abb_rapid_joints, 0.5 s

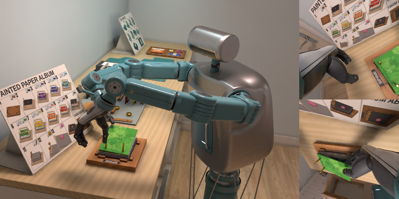R joints 107 11 -90 53 136 -76 107, 597 66 82, -34 93 -10, 0 -11 -99, 13, tips 15 33 124, 21 62 125, 4 61 125. L joints 123 30 -95 52 98 -76 4, 703 261 121, -19 6 -98, -93 30 20, 50, tips 15 -14 124, 21 -79 125, 4 -79 125. Torso joints 154. Base. Camera 933 1384 717, -32 -88 -35, -95 31 9
T_ROB_R: MoveAbsJ [107.2,11.3,-90.4,52.6,136.1,-76.1,106.7], vmax, fine, tool0;
T_ROB_R: g_MoveTo 13.2;
T_ROB_R: Set_thumb [14.8,32.9,124.2];
T_ROB_R: Set_index [21.4,61.7,125.5];
T_ROB_R: Set_middle [3.9,60.5,125.0];
T_ROB_L: MoveAbsJ [122.7,30.2,-95.4,51.5,97.6,-75.9,3.9], vmax, fine, tool0;
T_ROB_L: g_MoveTo 50.1;
T_ROB_L: Set_thumb [15.1,-14.2,124.1];
T_ROB_L: Set_index [21.0,-79.3,125.2];
T_ROB_L: Set_middle [4.4,-79.3,125.1];
Set_torso [153.8];
Set_base [0.0,0.0,0.0];

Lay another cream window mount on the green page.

T_ROB_R: MoveAbsJ [108.3,17.0,-92.0,60.8,137.3,-73.9,107.9], vmax, fine, tool0;
T_ROB_R: g_MoveTo 13.1;
T_ROB_R: Set_thumb [15.0,32.5,124.8];
T_ROB_R: Set_index [21.4,61.5,125.5];
T_ROB_R: Set_middle [3.9,61.5,125.0];
T_ROB_L: MoveAbsJ [122.7,30.2,-95.4,51.6,97.6,-76.0,3.9], vmax, fine, tool0;
T_ROB_L: Set_thumb [15.3,-14.0,124.0];
T_ROB_L: Set_index [21.0,-79.4,125.1];
T_ROB_L: Set_middle [4.4,-78.9,125.1];
